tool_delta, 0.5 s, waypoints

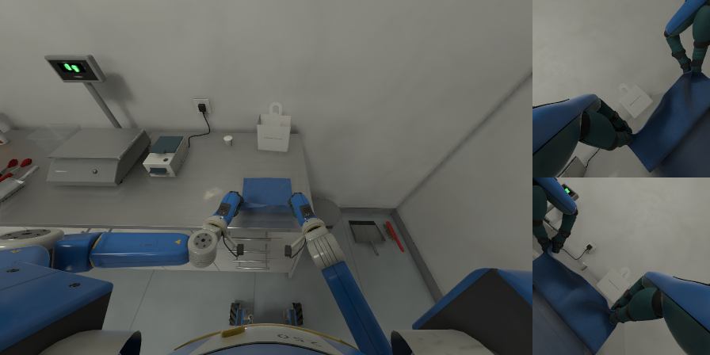R 93 535 357, -13 77 63, -15 -64 76, 0, tips 15 39 126, 22 51 126, 4 48 126. L -96 535 361, 15 77 62, -18 64 -75, 0, tips 16 -41 125, 23 -52 126, 5 -47 126. Base. Head 0 48. Camera 1531, 0 74 67, 100 0 0

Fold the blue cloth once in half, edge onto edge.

R486550531541499502500t501522493i498488496m501494497 L488449531460499498500t501481493i498512495m500505497
